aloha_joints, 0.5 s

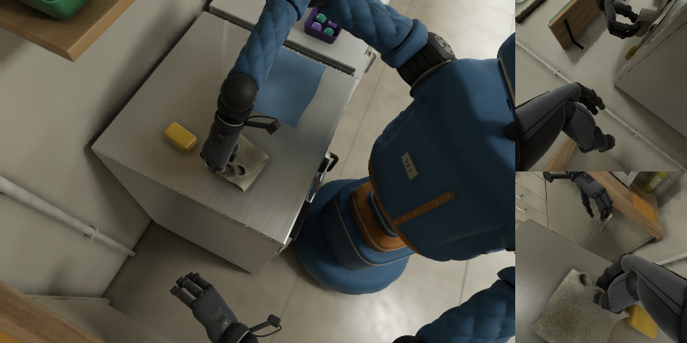R joints 127 40 -120 93 103 -56 16, 594 -206 907, -23 -15 -96, 81 52 -27, 2, tips 16 38 123, 24 57 125, 6 55 123, -13 51 121. L joints 71 18 -52 51 118 -38 -86, 759 60 834, 47 -46 -75, -22 77 -60, 52, tips 17 -12 124, 27 -81 124, 6 -81 124, -16 -81 121. Torso joints 238. Camera 694 107 1618, -21 -34 -92, -94 32 9
[1.237, 0.318, -0.912, 0.886, 2.056, -0.669, -1.509, 0.54, 0.017, -0.012, 0.124, 0.027, -0.081, 0.124, 0.006, -0.081, 0.124, -0.016, -0.081, 0.121, 2.211, 0.696, -2.089, 1.628, 1.800, -0.983, 0.278, 0.02, 0.016, 0.038, 0.123, 0.024, 0.057, 0.125, 0.006, 0.055, 0.123, -0.013, 0.051, 0.121, 0.238]

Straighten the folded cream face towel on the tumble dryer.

[1.237, 0.318, -0.912, 0.887, 2.055, -0.669, -1.508, 0.54, 0.017, -0.012, 0.124, 0.027, -0.081, 0.124, 0.006, -0.082, 0.124, -0.016, -0.082, 0.121, 2.162, 0.631, -2.072, 1.542, 1.835, -1.016, 0.202, 0.00, 0.019, 0.054, 0.117, 0.023, 0.047, 0.121, 0.006, 0.051, 0.122, -0.013, 0.051, 0.121, 0.238]
